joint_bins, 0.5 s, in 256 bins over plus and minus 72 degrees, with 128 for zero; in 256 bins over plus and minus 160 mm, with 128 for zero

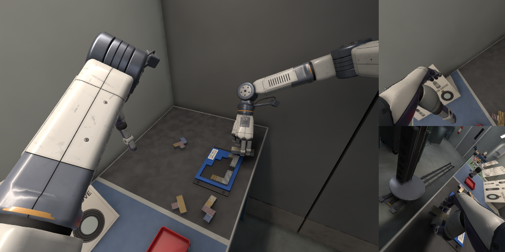R joints 26 70 -53 85 112 -70 -106, 384 -402 919, -1 -1 -100, -20 98 0, 38, tips 15 20 124, 23 72 125, 6 72 125, -10 43 56, -22 42 51. L joints 77 12 -70 87 41 -92 65, 625 -21 1190, 0 0 -100, -100 0 0, 96, tips 15 12 123, 21 -106 124, 4 -106 125, -13 -107 122, -28 -104 102. Torso joints 870. Base. Camera 290 195 1481, 40 -69 -60, -89 -46 -6

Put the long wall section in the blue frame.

116 138 127 150 122 179 187 61 128 128 128 128 128 128 128 128 128 128 128 128 128 128 128 128 128 128 128 128 128 128 255 128 128 128 128 128 128 128 128 128 128 128 128 128 128 128 128 128 128 128
